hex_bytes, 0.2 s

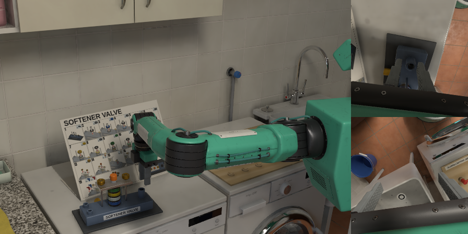R 819 652 1758, 0 100 0, -97 0 -26, 110. L -91 760 1347, 1 100 1, 47 1 -88, 30. Base. Camera 869, 1 37 93, 100 -2 0

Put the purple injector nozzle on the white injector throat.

8008008008008008000009FD73B752800800800BA4800800800
